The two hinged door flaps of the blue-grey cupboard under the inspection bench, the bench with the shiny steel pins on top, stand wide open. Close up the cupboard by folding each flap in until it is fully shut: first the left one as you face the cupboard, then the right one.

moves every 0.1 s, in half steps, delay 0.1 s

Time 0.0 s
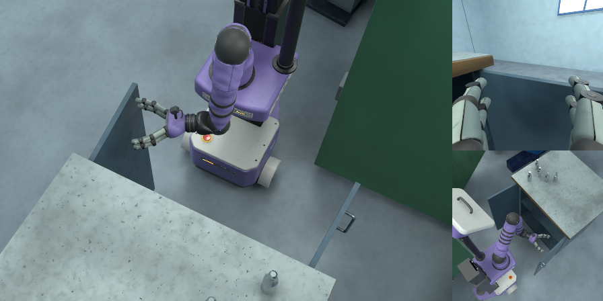C562 R445904483400507501501497600126t518426647i518574647m482574647r482426647e515818494

hold
R511498494500498498500
R527496484501496496500
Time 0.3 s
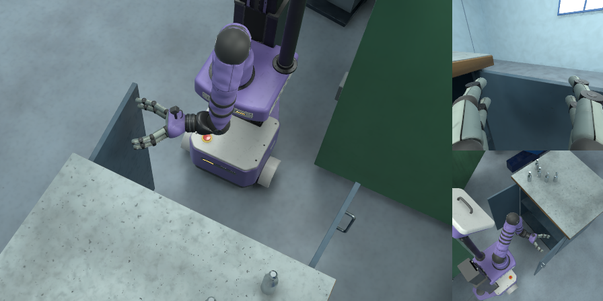C562 R446904483400507501501497600126t518426647i518574647m482574647r482426647e515818494

R545492472501494496500
R560490463501492494500
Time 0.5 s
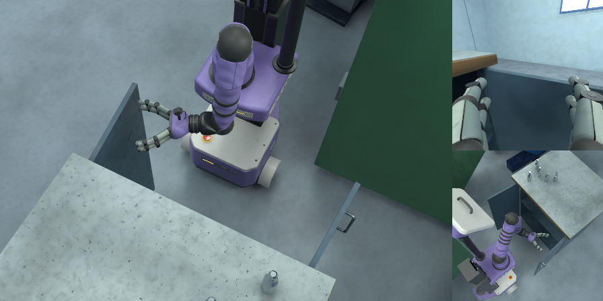C562 R449904481400509499499497600126t518426647i518574647m482574647r482426647e517816495

R575488458502488489500
R584486453503486487500
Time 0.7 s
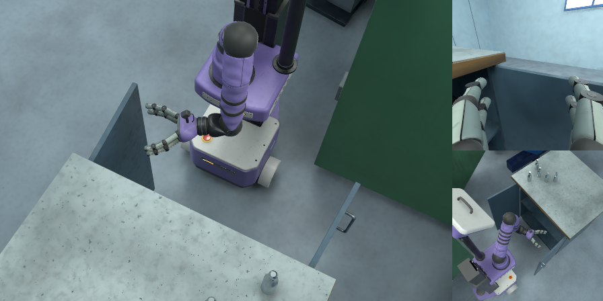C562 R459902475401513494493496600126t518426647i518574647m482574647r482426647e522813499

R590484450503484487500
R592484450503482485500
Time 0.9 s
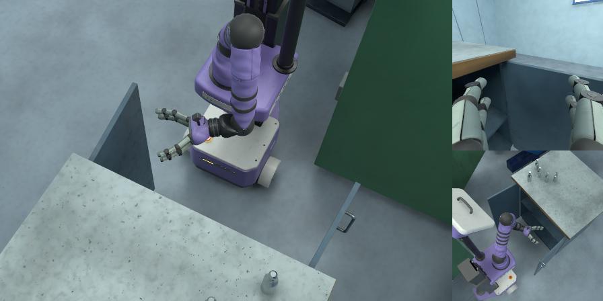C562 R469901469402518488487495599126t518426647i518574647m482574647r482426647e525810503

R590484452503482485500
R590484454503482485500
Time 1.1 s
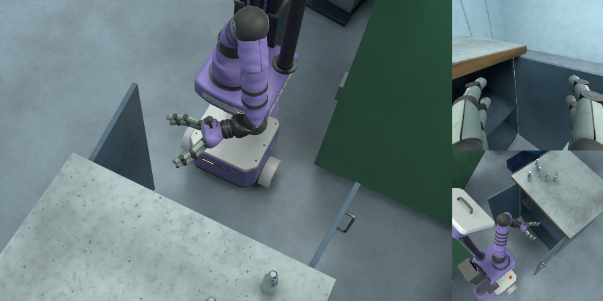C562 R477899465404523483482495598126t518426647i518574647m482574647r482426647e527809505

R592486454503480483500
R592486454503480483500
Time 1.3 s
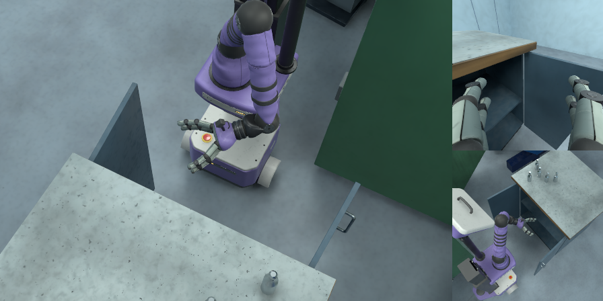C562 R490898458408531475472495596126t518426647i518574647m482574647r482426647e530806511

R593484456503480483500
R593484456504478483500
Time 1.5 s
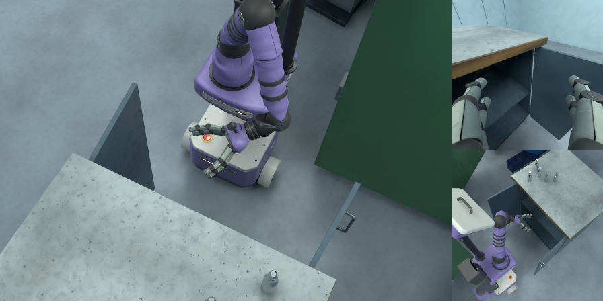C562 R501896453413537468465496594126t518426647i518574647m482574647r482426647e531805514

R591484456504478481500
R593486456504478481500
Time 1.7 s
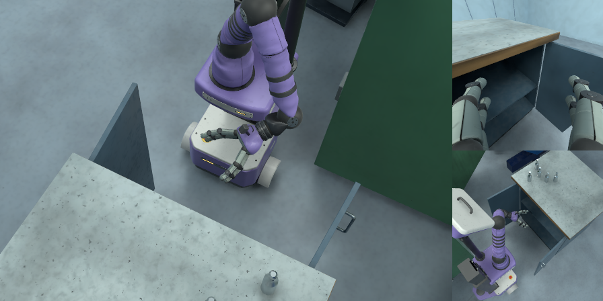C562 R512895448418543462457498590126t518426647i518574647m482574647r482426647e532804516

R593484458504478481500
R593484458502476481500
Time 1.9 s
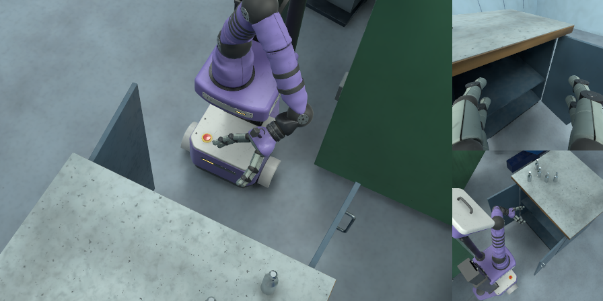C562 R520894444423548458451499587126t518426647i518574647m482574647r482426647e533804517

R593486458502476481500
R593486458504478481500
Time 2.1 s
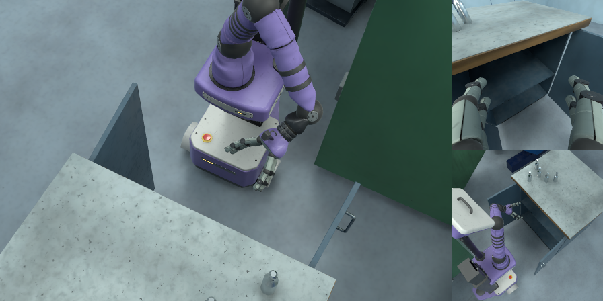C562 R531892439431554451443502582126t518426647i518574647m482574647r482426647e533804518

R592486460504478481500
R591484458502478481500
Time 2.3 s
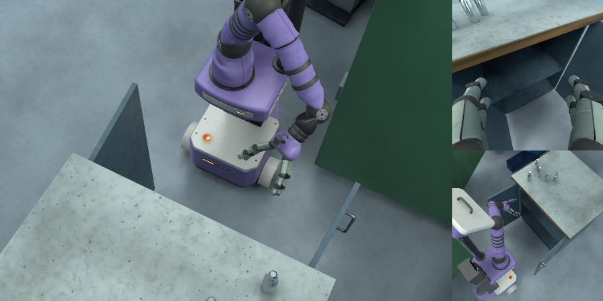C562 R544890433442561446435506576126t518426647i518574647m482574647r482426647e535804517

R593486458502478481500
R593486458504478481500
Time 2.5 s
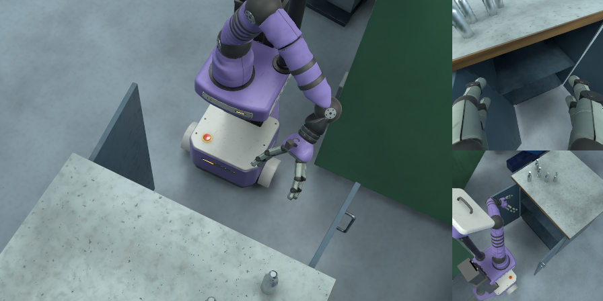C562 R555889428451565442430510571126t518426647i518574647m482574647r482426647e536805515

R594486460504478483500
R594486460503478483500
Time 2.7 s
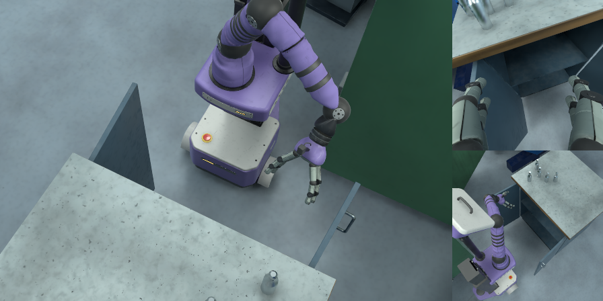C562 R566887423460569440425513565126t518426647i518574647m482574647r482426647e537807512

R593486458503480483500
R593486458503480483500
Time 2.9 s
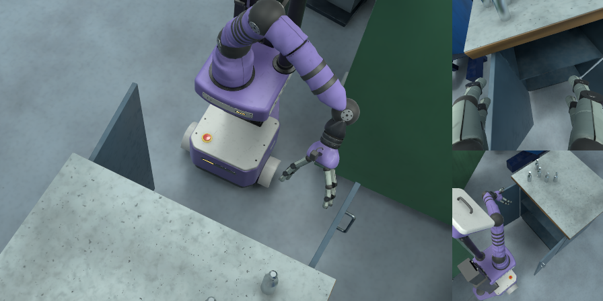C562 R577886418469572438421517559126t518426647i518574647m482574647r482426647e539809509

R593490458503480483500
R594492460501482485500
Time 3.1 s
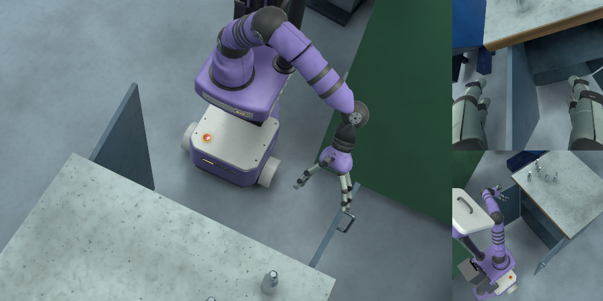C562 R587885414479575437418522553126t518426647i518574647m482574647r482426647e541812505

R596496459501486487500
R598502459500490490500
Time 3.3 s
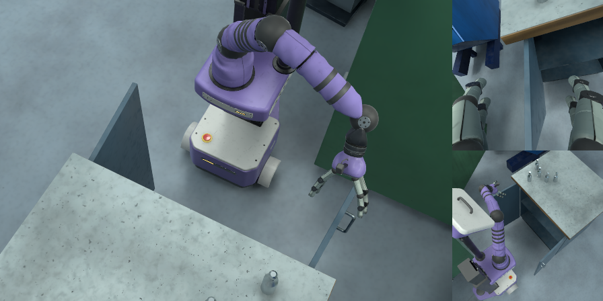C562 R596884410484576437417524550126t518426647i518574647m482574647r482426647e543814502

R596514461499494494500
R595526467500496498500
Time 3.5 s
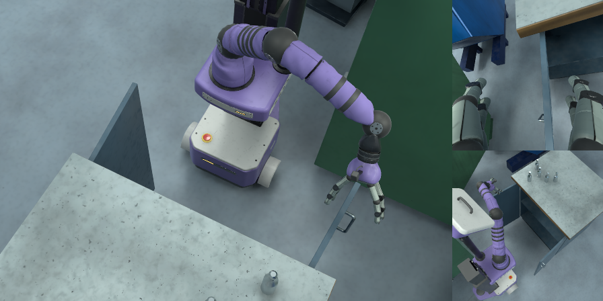C562 R607885406489577437416527548126t518426647i518574647m482574647r482426647e548820497

R588544473
R576562482
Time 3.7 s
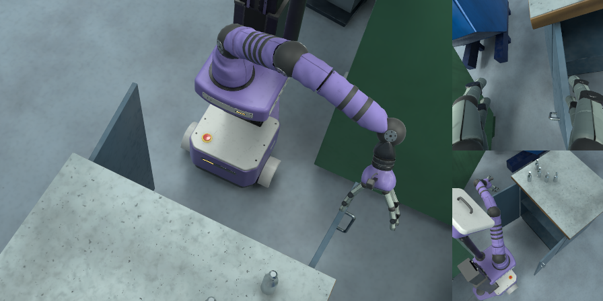C562 R617889402489577437416527547126t518426647i518574647m482574647r482426647e556828492

R560578493
R543586501
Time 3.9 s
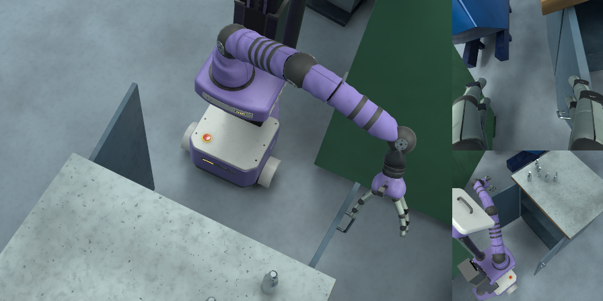C562 R625897401489577437416527547126t518426647i518574647m482574647r482426647e564837490

R526582507
R514570509
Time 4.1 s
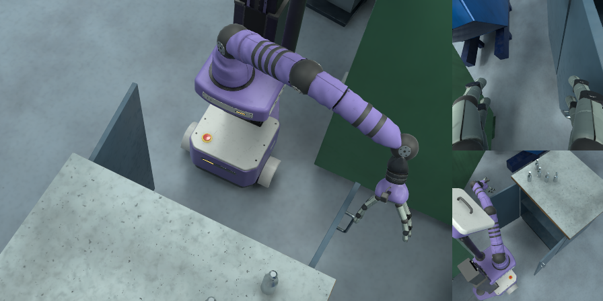C562 R630909401489577437416527547126t518426647i518574647m482574647r482426647e570845488

R504554509
R502540510
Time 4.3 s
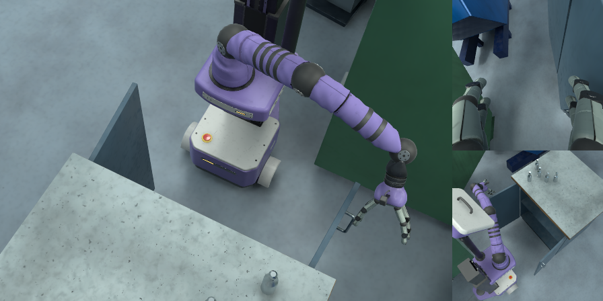C562 R630915402489577437416527547126t518426647i518574647m482574647r482426647e571847488

R501524506
R500510502
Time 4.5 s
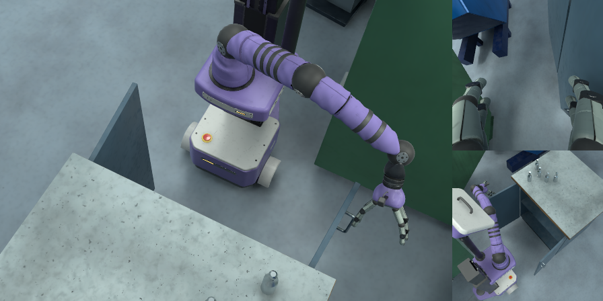C562 R631918403490577437416527547126t518426647i518574647m482574647r482426647e571847488

hold
hold
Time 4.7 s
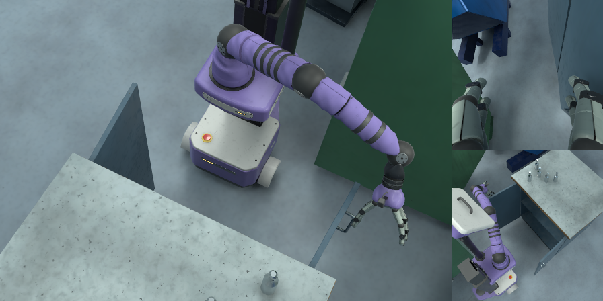C562 R631919403490577437416527547126t518426647i518574647m482574647r482426647e571848488

R500498500
hold
R498500502
R488500511
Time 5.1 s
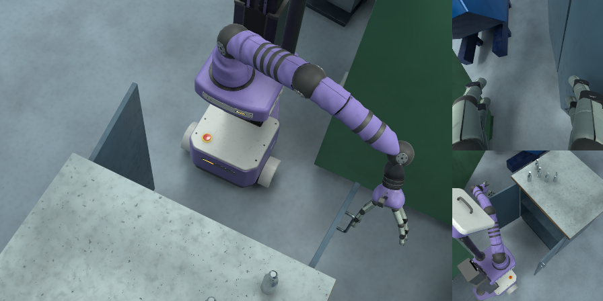C562 R631919403490577437416527547126t518426647i518574647m482574647r482426647e571847488

R477498517
R472498520
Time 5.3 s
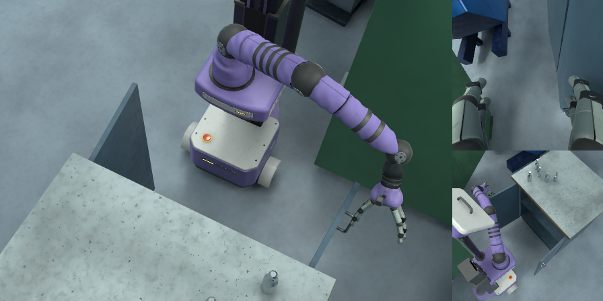C562 R629919404490577437416527547126t518426647i518574647m482574647r482426647e570846488

R468500523
R459500527
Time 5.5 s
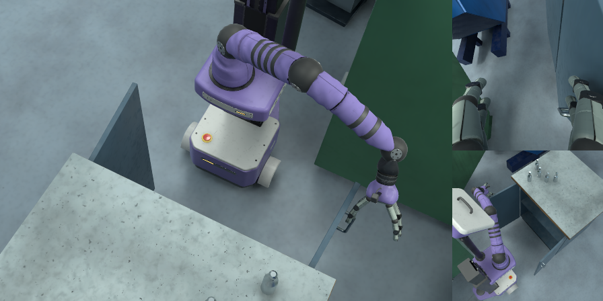C562 R626919407490577436416527547126t518426647i518574647m482574647r482426647e568842489

R449500529498498502500
R433506533e458450515
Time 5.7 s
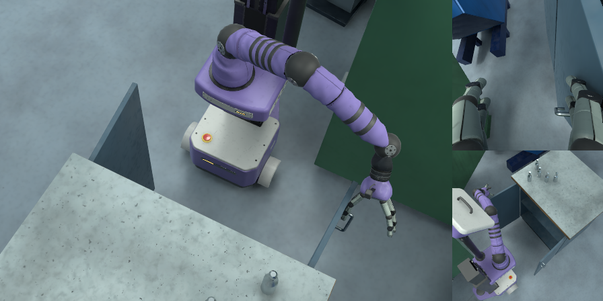C562 R619919411490576436415527546126t518426647i518570648m482574647r482426647e563834491

R424510535499496504500i500505498e455450518
R411516533497494507500e456450522
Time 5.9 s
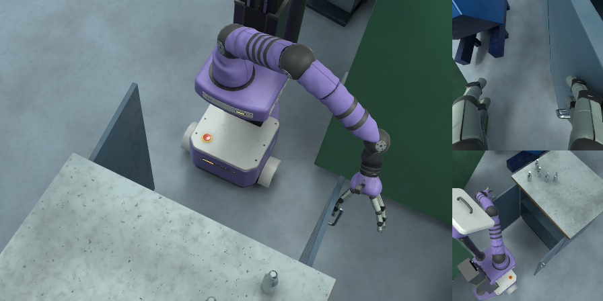C562 R611920414490575435414526544126t518426647i518571648m482574647r482426647e558829493

R402522531497492507500i500506498
R397530524500490508500i500507497
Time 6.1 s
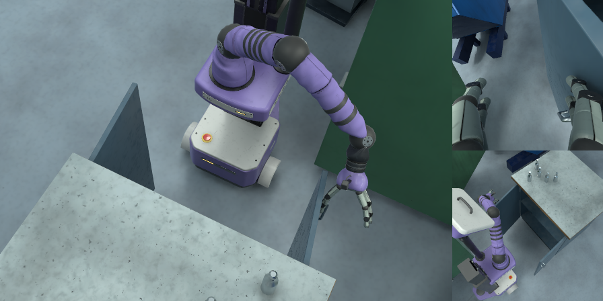C562 R600922418490574434412525541126t518426647i518570648m482574647r482426647e553823496

R397534516500488510500i500508497
R399534507501488512500
